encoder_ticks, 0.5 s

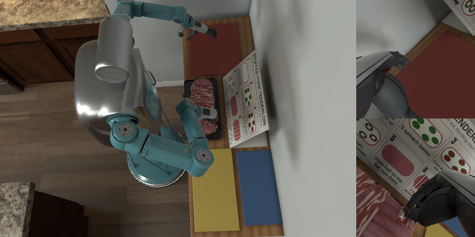R joints 72 27 -108 121 24 -89 110, 376 -76 977, 0 0 -100, 100 -8 0, 0, tips 17 41 124, 22 54 124, 5 51 122. L joints -10 61 -2 112 46 -52 20, 405 411 983, 0 0 -100, -100 7 0, 96, tips 15 33 110, 21 -125 110, 4 -127 111. Torso joints 452. Base. Camera 288 -636 2367, -4 39 -92, 99 -11 -9
2866,2352,820,3425,2322,1035,3295,0,17,41,124,22,54,124,5,51,122,1940,2746,2028,3321,2576,1451,2274,96,15,33,110,21,-125,110,4,-127,111,452,0,0,2048

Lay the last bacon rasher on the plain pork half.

2793,2322,762,3459,2233,972,3369,0,18,46,122,21,47,121,4,51,122,1940,2746,2029,3321,2577,1451,2275,96,15,33,110,22,-125,111,4,-126,111,451,0,0,2048
